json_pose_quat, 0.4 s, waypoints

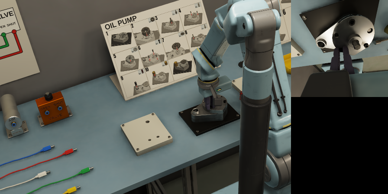R 420 5 70, 0 0 -100, -2 -100 0, 8. Camera -518 540 972, 75 -25 -61, -40 -91 -12
{"arm": {"position": [0.420, 0.005, 0.070], "rotation": [0.000, 1.000, -0.009, 0.000], "gripper": 0.008}}

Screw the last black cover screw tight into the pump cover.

{"arm": {"position": [0.424, 0.003, 0.070], "rotation": [0.000, 0.895, -0.447, 0.000], "gripper": 0.000}}
